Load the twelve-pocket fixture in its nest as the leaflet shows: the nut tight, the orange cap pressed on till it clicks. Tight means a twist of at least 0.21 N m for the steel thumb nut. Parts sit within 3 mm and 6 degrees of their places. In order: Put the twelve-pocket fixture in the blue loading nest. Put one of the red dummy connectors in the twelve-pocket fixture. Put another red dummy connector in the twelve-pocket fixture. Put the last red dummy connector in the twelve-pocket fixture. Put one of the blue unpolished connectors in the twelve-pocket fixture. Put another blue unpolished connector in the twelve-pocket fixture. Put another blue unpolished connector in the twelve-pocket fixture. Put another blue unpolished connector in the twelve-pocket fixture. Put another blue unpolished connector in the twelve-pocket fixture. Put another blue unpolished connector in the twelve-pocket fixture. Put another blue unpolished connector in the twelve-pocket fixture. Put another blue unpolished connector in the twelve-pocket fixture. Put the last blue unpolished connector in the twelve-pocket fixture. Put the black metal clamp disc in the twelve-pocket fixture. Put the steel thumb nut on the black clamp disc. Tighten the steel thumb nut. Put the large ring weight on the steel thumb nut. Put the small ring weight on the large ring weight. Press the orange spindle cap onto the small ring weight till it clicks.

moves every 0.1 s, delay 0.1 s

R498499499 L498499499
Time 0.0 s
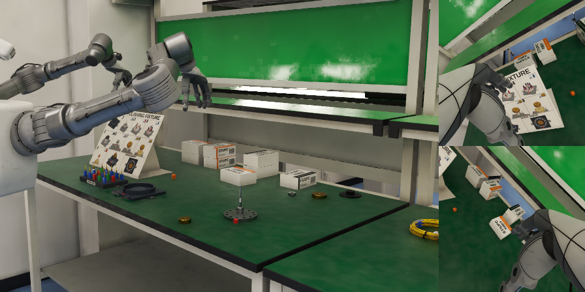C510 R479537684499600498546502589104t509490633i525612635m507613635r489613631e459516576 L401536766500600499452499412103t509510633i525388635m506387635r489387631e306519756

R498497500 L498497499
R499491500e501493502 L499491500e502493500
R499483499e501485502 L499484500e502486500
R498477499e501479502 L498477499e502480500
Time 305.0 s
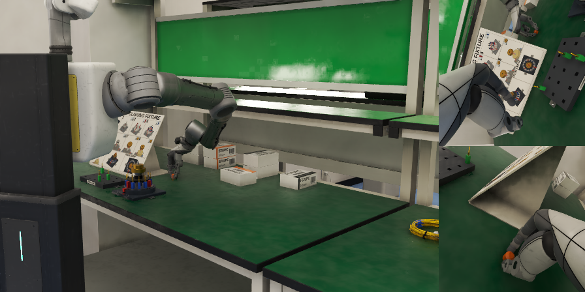C510 R451620773492599491434501575004t516536634i518564635m507548576r489544567e501534686 L349580760487586549409509460010t515468634i517430635m507453580r489456571e254508698

Rt502517495m500500497r500501497
Rt502517495m500500497r500501497
R500499498t502517495m500500497r500501497
R500496499t502517494m500500497r500501497
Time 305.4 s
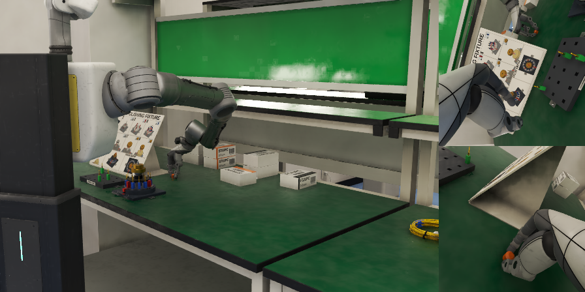C510 R451620773492599491434501575004t516536634i518565635m507548572r489545564e501534686 L349580760487586549409509460010t515468634i517430635m507453580r489456571e254508698

R501493499t502517494m500500497
R501490499t502517494m500501497r500501499
R501490499t502517494r500501499
Rt502517494
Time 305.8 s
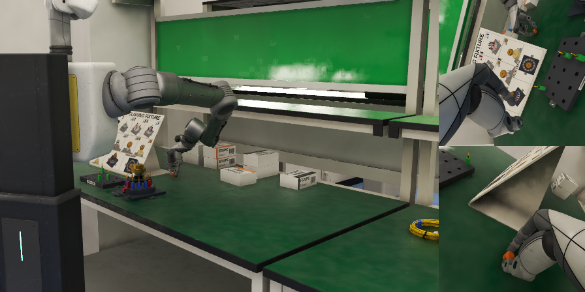C510 R451618773492599491434501575004t516537634i518565635m507548568r489546561e502532686 L349580761487586549409509460010t515468634i517430635m507453580r489456571e254508698

R500497499t502517494
hold
hold
R499494494500498500500
R496489488500496500500
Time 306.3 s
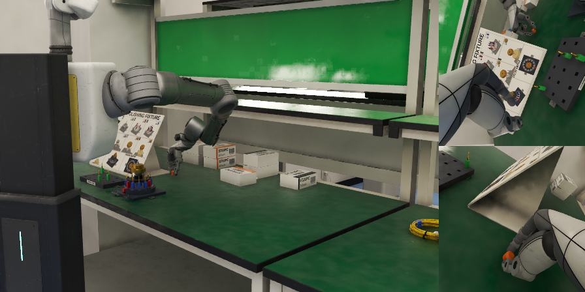C510 R451617773492599491434501575004t516537634i518565635m507549568r489546560e502531686 L349580761487586548409509460010t515468634i517430635m507453580r489456571e254508698

R492484481500494500500
R489482474500492500500
R486478467500491500500
R484476461499491500500
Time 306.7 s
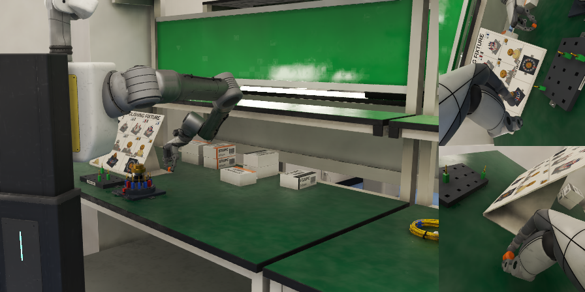C510 R447610765493599491427501568004t516537634i518565635m507549568r489546560e506525683 L349580761487586548409509460010t515468634i517430635m507453580r489456571e254508698

R483475458499491500500
R482476457499491501500
R480476456499491501500
R480476455499491500500
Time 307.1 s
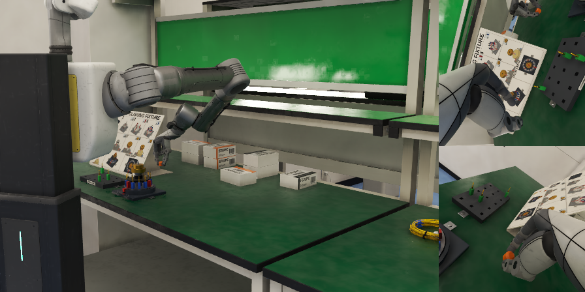C510 R439600747494599490419501559004t516537634i518565635m507549567r489546560e512513678 L349580760487586549409509460010t515468634i517430635m507453580r489456571e254508698

R480476456499491500500
R481477456499491500500
R480479456499491501500
R481480457499491501500
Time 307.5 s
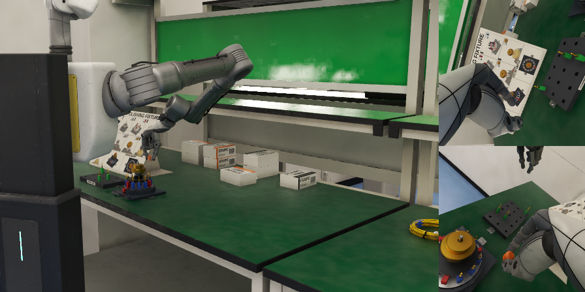C510 R432592731496599490413501549004t516537634i518565635m507549567r489546560e514501674 L349580760487586548409509460010t515468634i517430635m507453580r489456571e254508698

R483484461499490500500
R487488467499491500500
R490495475499492500500
R493501482499494500500
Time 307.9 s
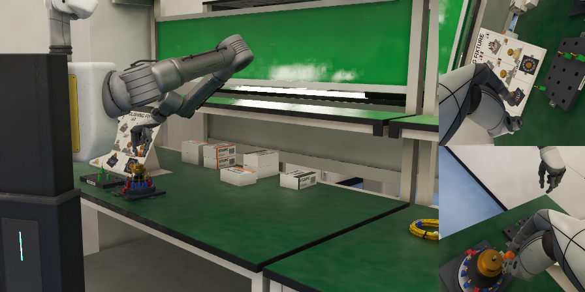C510 R425585715497599490407501538004t516537634i518565635m507549567r489546560e514494672 L349580760487586549409509460010t515468634i517430635m507453580r489456571e254508698

R496502490
R499500495
hold
hold
R502504499
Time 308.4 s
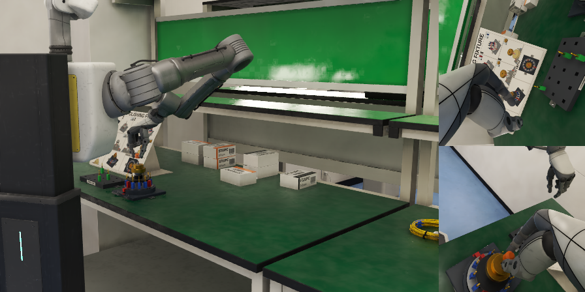C510 R423586710498599489405502533004t516537634i518565635m507549567r489546560e514494672 L349580761487586548409509460010t515468634i517430635m507453580r489456571e254508698

R503508499
R502507499
R501505499
R501504499
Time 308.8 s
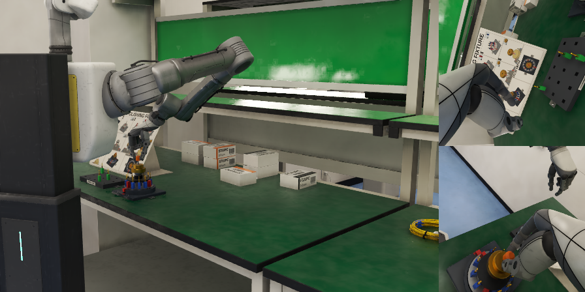C510 R423588711498599488405502533004t516537634i518565635m507549567r489546560e514495672 L349580761487586548409509460010t515468634i517430635m507453580r489456571e254508698

R501504499
R500504499
R501504499
R501502499
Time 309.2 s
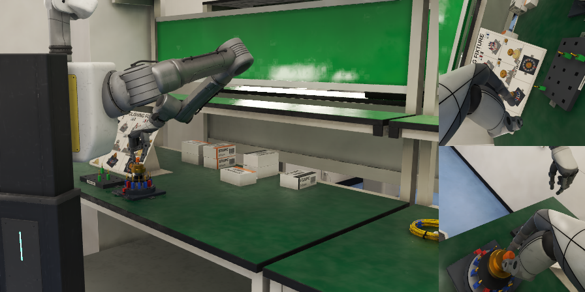C510 R423589711498599488405502533004t516537634i518565635m507549567r489546560e514497673 L349580760487586549409509460010t515468634i517430635m507453580r489456571e254508698

hold
hold
hold
hold
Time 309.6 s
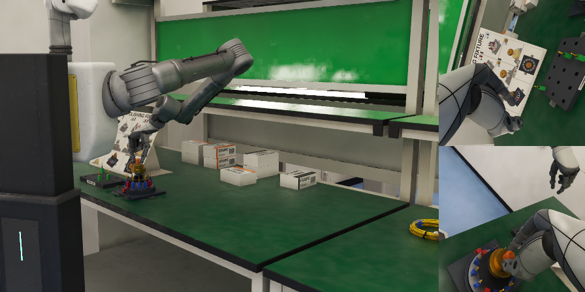C510 R423590711498599488405502533004t516537634i518565635m507549567r489546560e514497673 L349580761487586548409509460010t515468634i517430635m507453580r489456571e254508698

R501500498
R502500498
hold
hold
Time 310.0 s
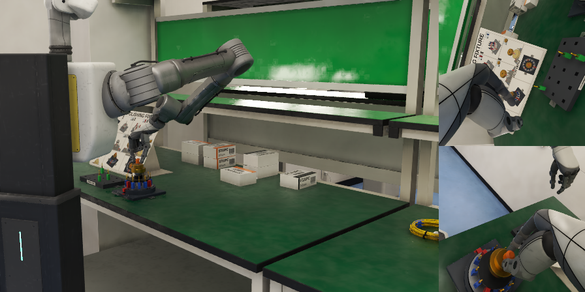C510 R423591710498599489405502533003t516538634i518566635m507549567r489546560e514497673 L349580761487586549409509460010t515468634i517430635m507453580r489456571e254508698

R501501499t504518493i503479492
R501503499t505528488i505470486m500500501r500500501
R501504498t505529488i505469486
R501505498
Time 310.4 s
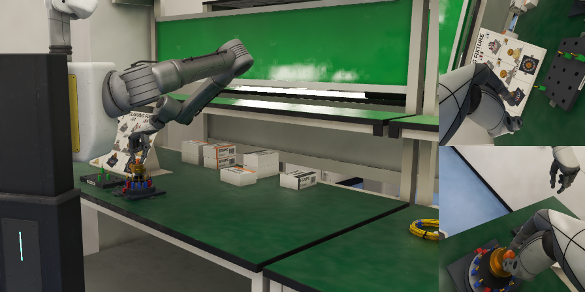C510 R423591710498599489405502533002t517538633i517565635m507549568r489546560e514498673 L349580760487586549409509460010t515468634i517430635m507453580r489456571e254508698

R501506499
R501507499m500500499r500500499
hold
hold
Rt503530487
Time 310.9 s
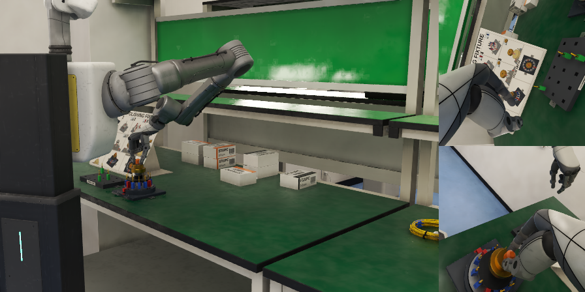C510 R423591711497599489405501533002t517538634i517565635m507549567r489546560e514498673 L349580760487586549409509460010t515468634i517430635m507453580r489456571e254508699

Rt503530487
Rt503530487
Rt503530487
Rt503530487
R502504499t503530487
R501503499t503530487
R501501499t503529487
R501500498t503530487
R501500498t503530487
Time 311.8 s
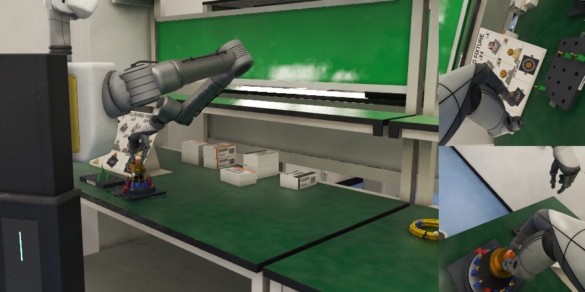C510 R423591711498599489405501533002t517538634i517565635m507549567r489546560e514498673 L349580761487586549409509460010t515468634i517430635m507453580r489456571e254509699

Rt503530487
R501500499t503530487
Rt503530487
Rt503530487
R501499499t503530487
Rt503530487
Rt503530487
R501498499t503529487
Rt503529487
Rt503529487
R501499499t503529487i506469485
R501500499t503529487
Rt502522491i504476490
Rt501508498i502492498
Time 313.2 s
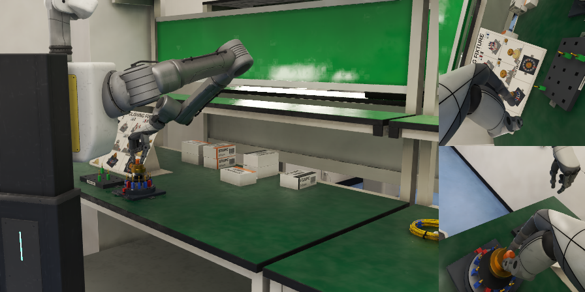C510 R423591710498599489405502533003t516538634i517565635m507549567r489546560e514498673 L349580760487586549409509460010t515468634i517430635m507453580r489456571e254508698

Rt500499500i500501500
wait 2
Rt500499500i500500499
Rt500497500i500502500
Rt499492500i500506500m500499503r500499503
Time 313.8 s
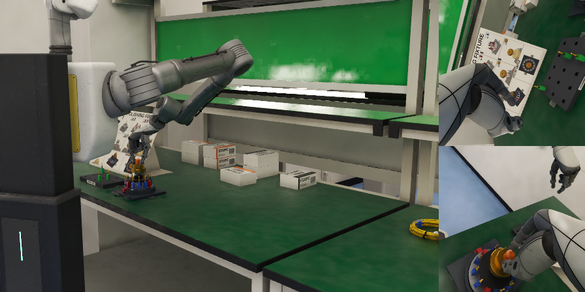C510 R423591711498599488405502533006t516536634i517568635m507549567r489546560e514498673 L349580761487586548409509460010t515468634i517430635m507453580r489456571e254508698

Rt499492500i500509500m500499505r500499506
R500499498i499505500m500499509r500499507
Ri500501500m500499508r500499506
Rm500500506r500499505
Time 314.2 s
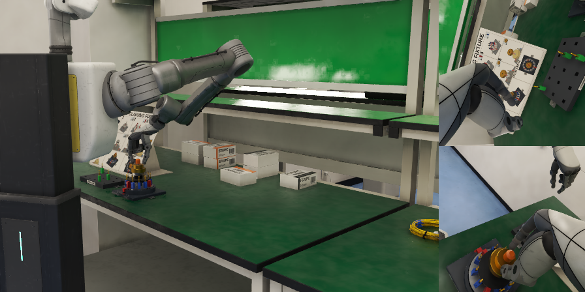C510 R423591710498599488405502533017t515528634i516576635m507547575r489545567e514498673 L349580761487586549409509460010t515468634i517430635m507453580r489456571e254508698

Ri500499500r500499504
Rm499500502r500499502
hold
hold
R501499499
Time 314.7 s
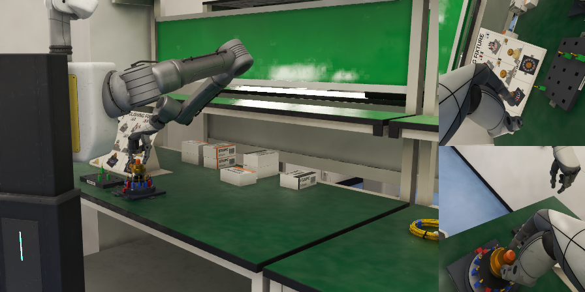C510 R423591710498599488405502533017t515527634i517575635m506547579r489544571e514497673 L349580761487586549409509460010t515468634i517430635m507453580r489456571e254508698

R501494500
R501489501
R500487500
R500486499t500497500i500502500
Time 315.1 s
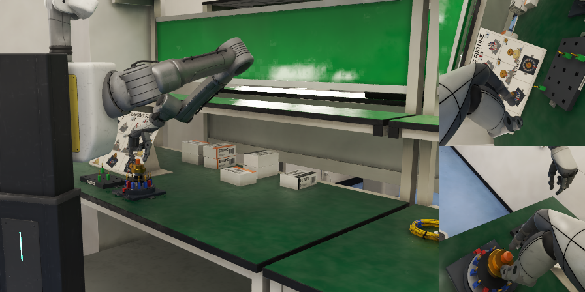C510 R424589711498599488405502533017t515527634i517575635m506547580r489543571e514496672 L349580761487586549409509460010t515468634i517430635m507453580r489456571e254508698

R503476498t499494500i500506500
R506466496t499491500i500509500
R510462495t499491500i500508500
R514466493
